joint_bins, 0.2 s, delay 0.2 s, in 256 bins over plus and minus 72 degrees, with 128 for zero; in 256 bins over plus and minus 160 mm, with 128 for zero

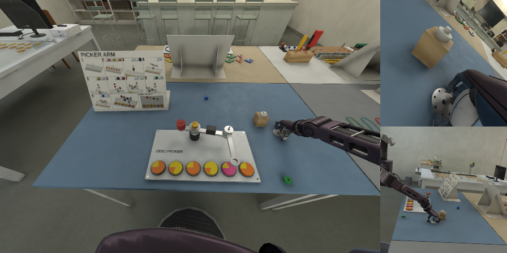R joints 92 59 -121 81 77 -26 28, 570 -345 -2, 0 -1 -100, 99 11 0, 25, tips 13 14 90, 14 66 91, 5 37 59, -8 34 53, -18 33 48. Torso joints 636. Base. Camera 124 12 512, 62 12 -77, 19 -98 0

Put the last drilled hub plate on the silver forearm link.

131 130 129 130 130 124 126 30 128 128 128 128 127 128 128 128 127 128 128 128 128 127 127 128 128 128 128
